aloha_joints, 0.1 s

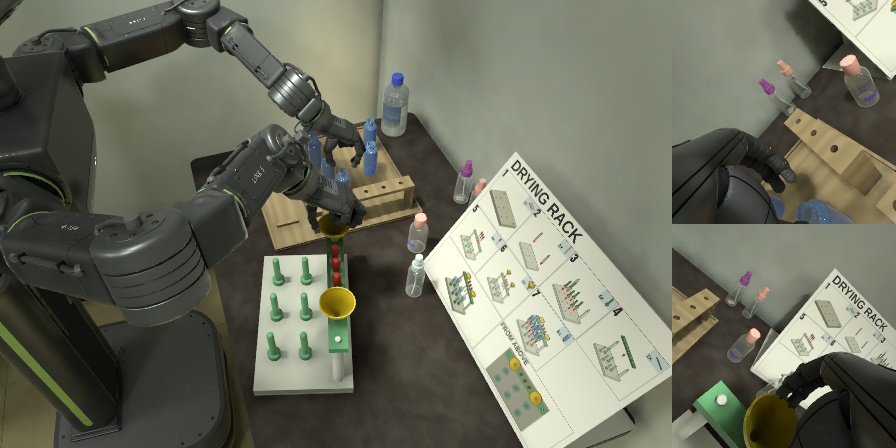R joints 124 44 -124 119 67 -64 85, 522 -168 194, 0 -2 -100, 100 -9 0, 51, tips 13 7 105, 20 71 105, 5 71 105, -8 35 50, -18 34 45. L joints 92 28 -99 94 56 -66 72, 597 56 124, 0 0 -100, -100 8 0, 32, tips 12 -17 105, 20 -61 106, 5 -62 106, -9 -34 55, -18 -33 50. Torso joints 638. Base. Camera 383 -762 875, 15 65 -75, 97 -24 -1
[1.603, 0.485, -1.735, 1.640, 0.971, -1.153, 1.250, 0.39, 0.012, -0.017, 0.105, 0.020, -0.061, 0.106, 0.005, -0.062, 0.106, -0.009, -0.034, 0.055, -0.018, -0.033, 0.050, 2.158, 0.771, -2.171, 2.073, 1.175, -1.112, 1.483, 0.63, 0.013, 0.007, 0.105, 0.020, 0.071, 0.105, 0.005, 0.071, 0.105, -0.008, 0.035, 0.050, -0.018, 0.034, 0.045, 0.638, 0.000, 0.000, 0.000]

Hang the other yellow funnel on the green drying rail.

[1.604, 0.485, -1.734, 1.641, 0.972, -1.154, 1.250, 0.39, 0.012, -0.017, 0.105, 0.020, -0.061, 0.106, 0.005, -0.061, 0.106, -0.009, -0.034, 0.055, -0.018, -0.033, 0.050, 2.138, 0.775, -2.159, 2.074, 1.159, -1.118, 1.487, 0.45, 0.014, 0.013, 0.105, 0.020, 0.068, 0.105, 0.005, 0.068, 0.105, -0.008, 0.034, 0.051, -0.018, 0.034, 0.045, 0.637, 0.000, 0.000, 0.000]
